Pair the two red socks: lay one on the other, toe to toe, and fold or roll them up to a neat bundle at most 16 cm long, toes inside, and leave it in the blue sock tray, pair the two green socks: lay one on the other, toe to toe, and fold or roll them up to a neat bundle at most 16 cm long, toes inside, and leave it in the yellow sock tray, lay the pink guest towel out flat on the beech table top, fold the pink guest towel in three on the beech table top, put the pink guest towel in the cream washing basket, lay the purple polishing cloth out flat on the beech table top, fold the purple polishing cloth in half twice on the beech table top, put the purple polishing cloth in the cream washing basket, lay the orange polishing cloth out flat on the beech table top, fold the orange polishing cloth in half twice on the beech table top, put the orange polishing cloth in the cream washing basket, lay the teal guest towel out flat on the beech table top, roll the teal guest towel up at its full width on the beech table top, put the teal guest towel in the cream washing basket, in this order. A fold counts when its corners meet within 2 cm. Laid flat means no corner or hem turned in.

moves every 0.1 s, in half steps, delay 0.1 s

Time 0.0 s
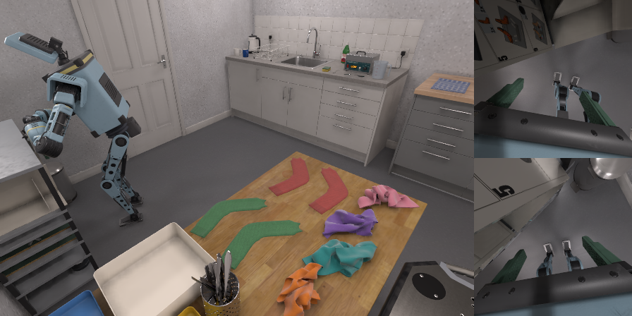C532 R141723660500600500475500597110e167675732 L193705605500600500474500597110e243661549

hold
B497500500
B488500500
B475500500
B463500500
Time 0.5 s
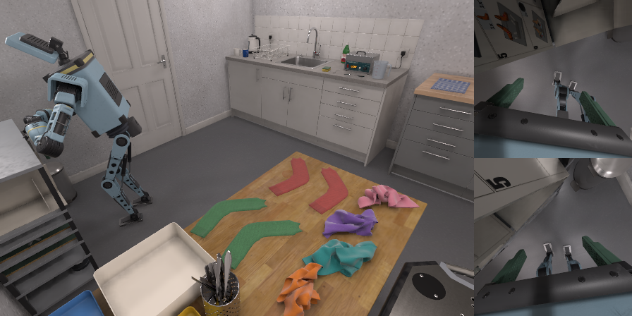C532 R143723661500600500475500597110e168675733 L195705606501600500474500597110e245661549

B452500499
B444500499
B438500499
B436500500
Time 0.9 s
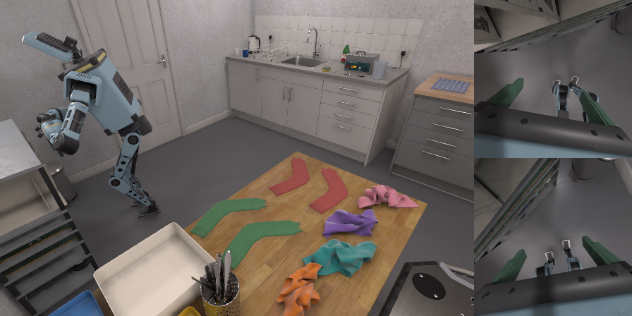C532 R164723666500600500475500597110e187675738 L216705611500600500474500597110e264661554

B435500500
B436500500
B440500499
B446500499
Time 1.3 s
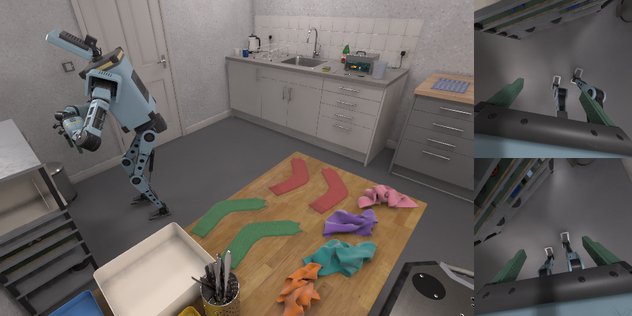C532 R191723673500600500475500597110e214675745 L243705619500600500474500597110e290661561

B456500500
B466500500
B478500500
B490500500
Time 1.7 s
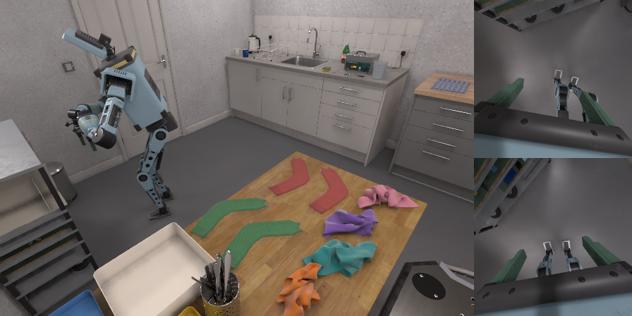C532 R209722678499600500475500597110e234675750 L261705623500600500475500597110e310661566

B498501502
B500502506
B498504511
B496506517
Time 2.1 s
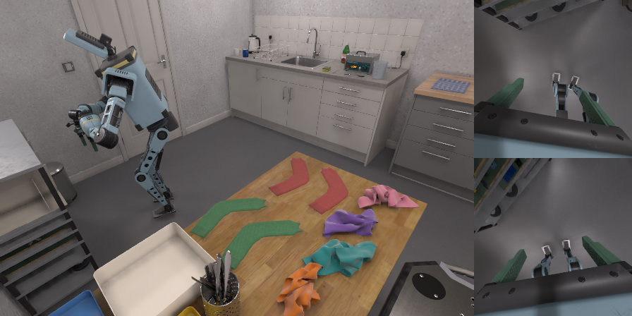C532 R210723677500600500474500597110e236675750 L262705623500600500474500597110e313661566

B495508523
B495510528
B494512533
B493514538
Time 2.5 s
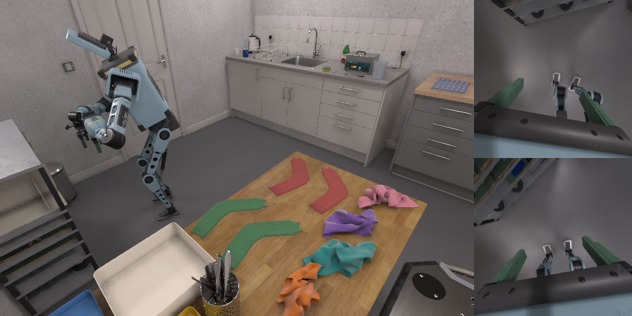C532 R215723666500600500467500594110e235675742 L271705616500600500467500594110e324661564

B492515543
B491517547
B491518551
B490520556
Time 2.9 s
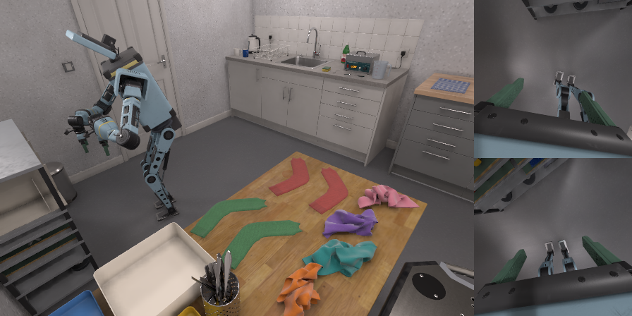C532 R225723647500600500455500589110e235675726 L288705605500600500454500589110e346661561

B489521560
B488522564
B488524568
B487525570
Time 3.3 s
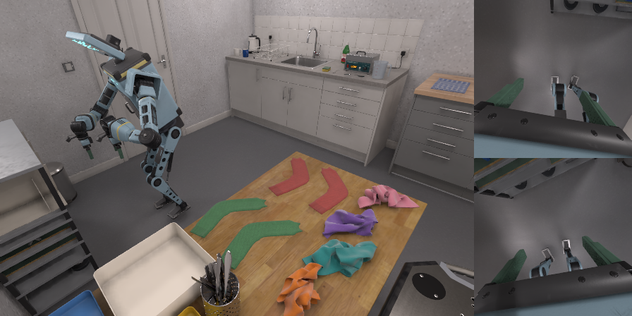C532 R243723624500600500439500579110e238675704 L312705594500600500439500579110e376661561

B486526573
B485527577
B485527579
B485528581
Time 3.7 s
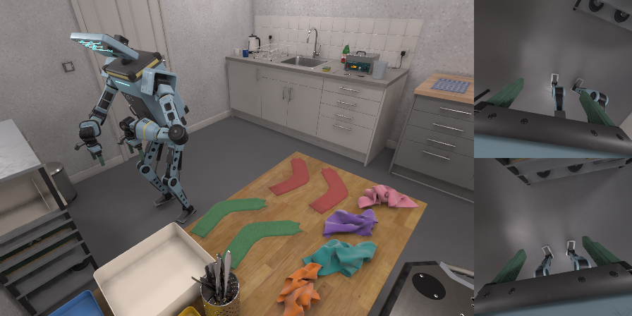C532 R266723603500600500425500566110e247675678 L340705587500600500425500566110e414661568

B484529583
B484529584
B483530586
B483531588
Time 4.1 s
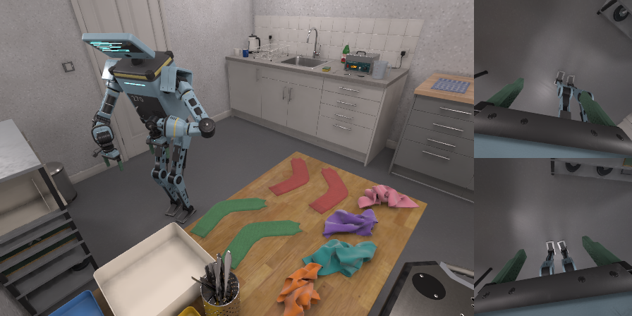C532 R305723582500600500410499543110e264675652 L381705587500600500409500542110e452661586

B483530588
B484530587
B484530587
B483530587
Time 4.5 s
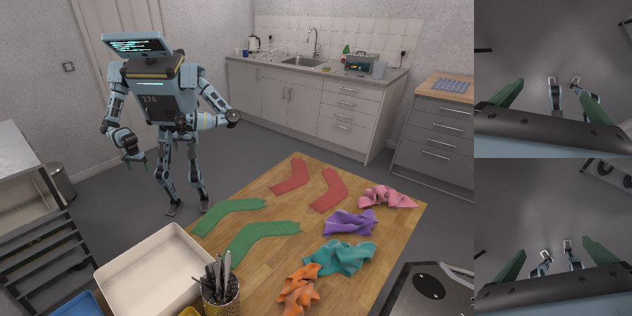C532 R341723573499600500402499521110e288675629 L414705595500600500402500521110e487661615

B483530587
B484530585
B484529583
B484528581
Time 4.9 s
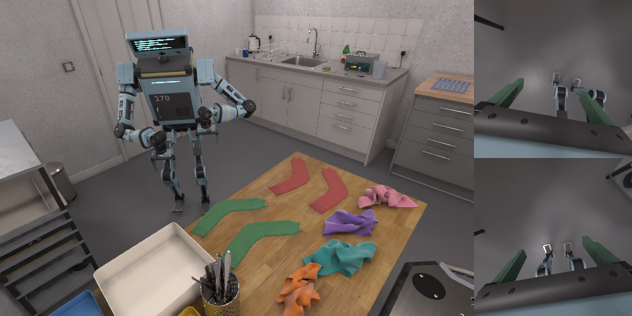C532 R383723574499600500400499495110e317675614 L447705614500600500400500495110e513661652

B485528580
B486527578
B486526575
B486525571
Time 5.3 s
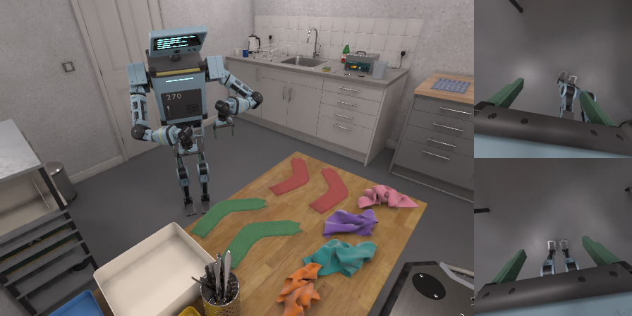C532 R420723584499600500404499472110e347675607 L473705638500600500404500471110e528661690

B487524568
B488523565
B489522561
B490520557
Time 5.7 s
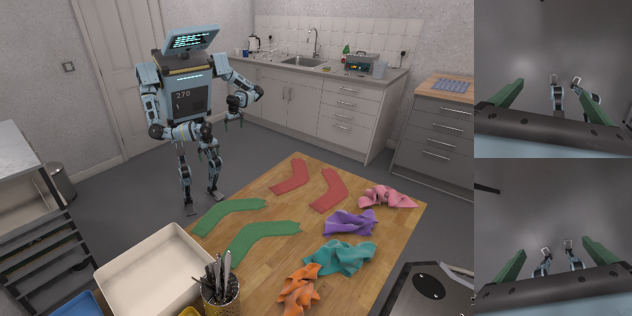C532 R452723601500600500413499450110e373675607 L492705666500600500413500450110e533661726

B491518553
B491517549
B492515543
B493514539
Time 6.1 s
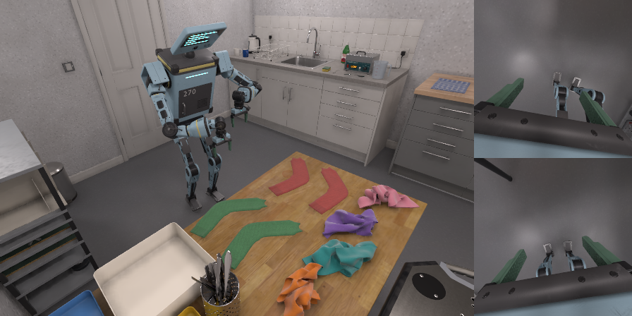C532 R471723617500600500422499438110e393675611 L500705687500600500422500437110e532661753

B494512534
B495511529
B496509524
B497507519
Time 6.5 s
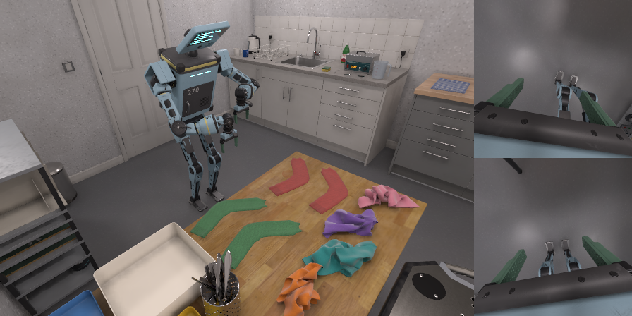C532 R482723628500600500428500430110e405675615 L504705701500600500429500430110e529661771

B498504513
B499502507
hold
hold
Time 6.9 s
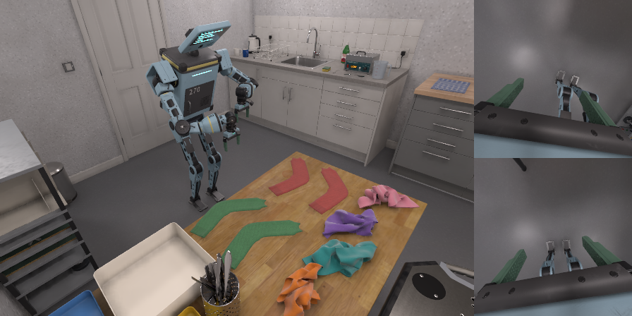C532 R485723632500600500431500428110e410675617 L505705706500600500431500428110e527661778

hold
hold
R490486497500500500495 L498492492500498500495
R478472494500500500488 L498484483500498500488
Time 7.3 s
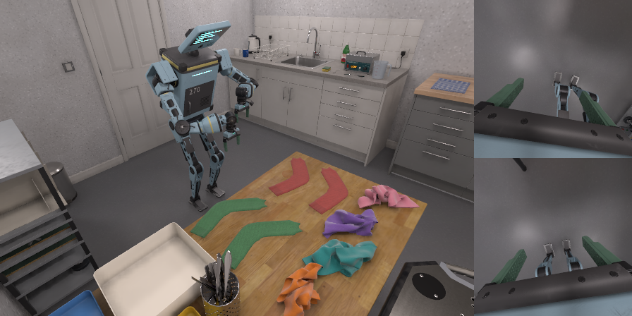C532 R485722632500600500431500428110e410675617 L505705705500600500431500428107e527661778

R471460490 L496478475500496500500e513500466
R467456490500500500491 L496476470500494500491e521492459
R463450488e476480461 L497472466500494500500e524488454
R460446486500502500491e476464445 L498468464500494500491e525486450
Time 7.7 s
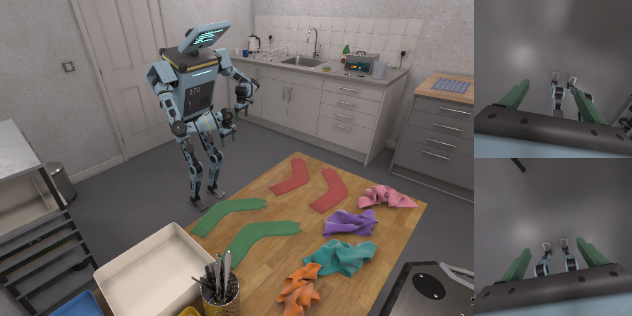C532 R479714630500600499431500428089e406675613 L504700700500600500434500425089e529661772

R459438483e479452437 L497466461500494500500e525482445
R458438485502500501490e479448440 L494466459500494500490e523482444
R457436487e478442441 L494464459500494500500e522478441
R455436486501502503491e477438443 L496462459500494500491e521472443
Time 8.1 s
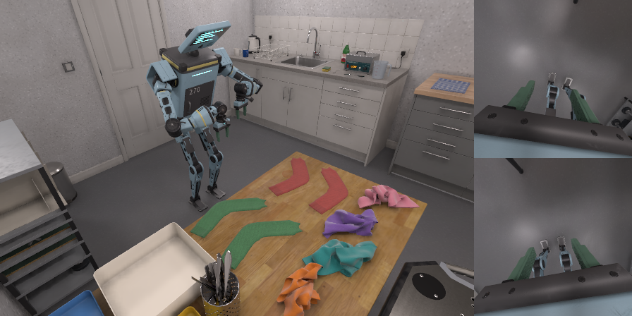C532 R470701627501600499430500428070e400666601 L503693691500600500437500422070e534658760

R456440484e475436447 L497464461500494500500e521470448
R459442483502500501493e473432450 L496466463500494500493e519468451
R464448486502500501500e475432455 L497470466499494502500e518466457
R466452487502502501495e476432461 L497472468499494502495e515464462
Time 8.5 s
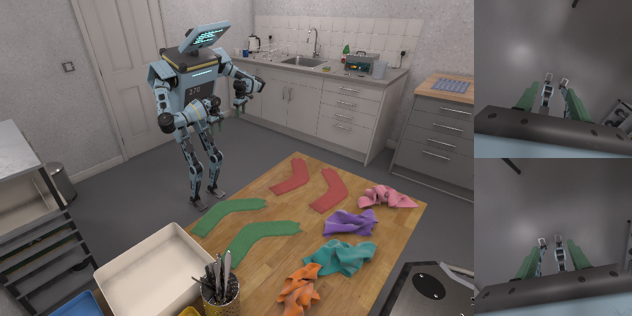C532 R461688624500600500430500429054e395652589 L502685683500600500441500420054e539652748

R471458490e479438469 L497476473500496500500e513470466
R474466492e482450476 L497480477500498500500
R484480495 L498488487500498500500e505488484
hold
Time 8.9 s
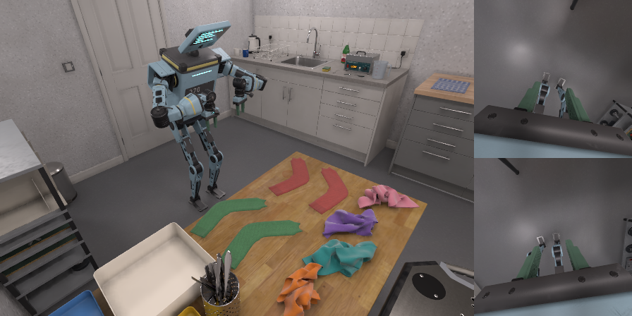C532 R455680622500600500429500429049e390639582 L502681678500600500443500418049e541646741

hold
R502500501
hold
hold
B502500500
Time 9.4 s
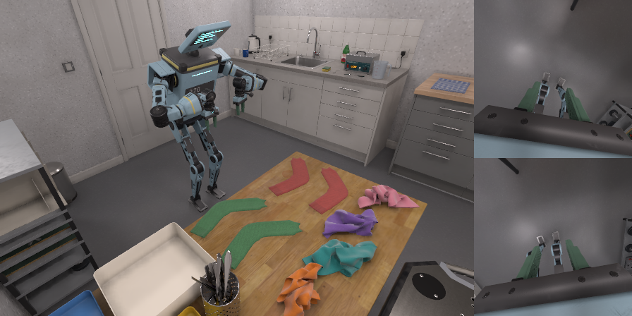C532 R455679622500600500429500429049e390638582 L502680678500600500443500418049e542645740

B507500500
B514500499
B523499499
B531499499
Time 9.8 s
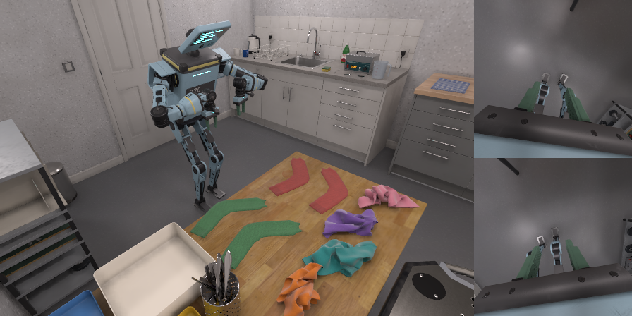C532 R456679620500600500429500430049e392638580 L503680676500600500443500418049e544645738

B538499499
B544499499
B550499499
B555499499
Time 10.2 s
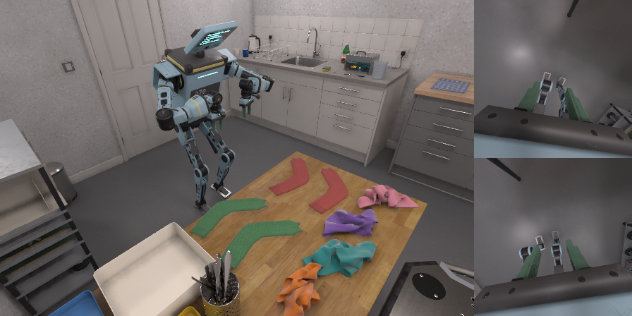C532 R465679611500600500429500430049e402638569 L512680666500600500443500418049e555645727

B560499498
B564499498
B568499498
B570498498
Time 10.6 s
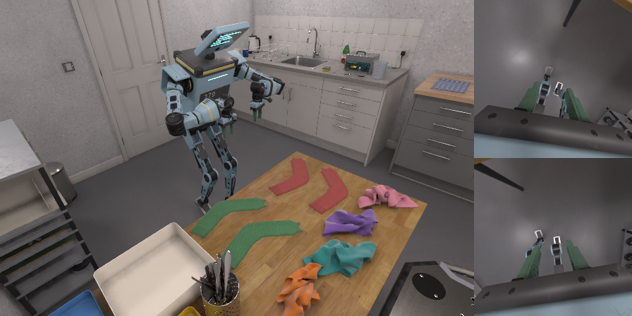C532 R482679593500600500429500430049e419638551 L530680648500600500443500418049e573645708

B572498498
B573498498
B572499498
B571499498
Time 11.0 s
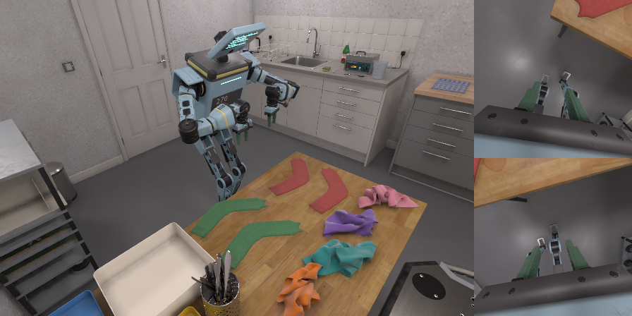C532 R506679568500600500428500431049e440638529 L554680623500600500442500419049e594645685

B568499498
B566498498
B563498498
B559499498
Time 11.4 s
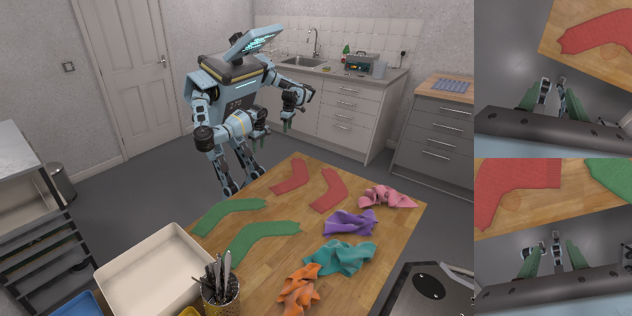C532 R524679549500600500428500431049e460638508 L572680604500600500442500419049e615645663

B553499498
B547499499
B541499499
B535499499
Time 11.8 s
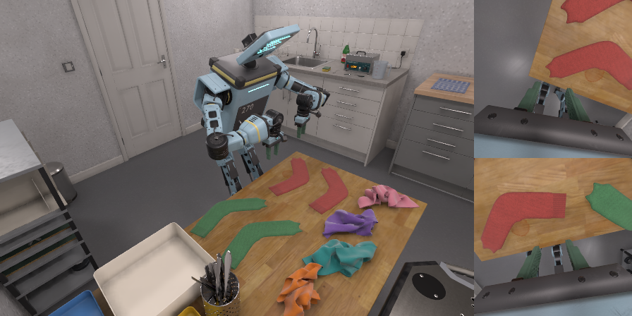C532 R542679529500600500427500431049e476638491 L590680584500600500441500419049e632645646

B528500499
B520500499
B512500500
hold
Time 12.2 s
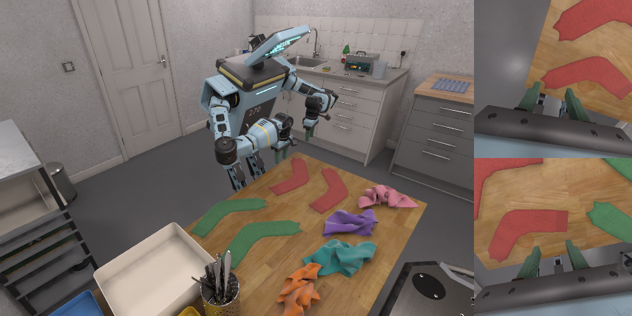C532 R550680520500600500427500432049e484638482 L599681574500600500441500419049e640645636

hold
R500500500 L500500500500498500500
R514504487500502500500 L509506492500492500500e504490498
R529512473500504500503 L519514479500484500503e509478496
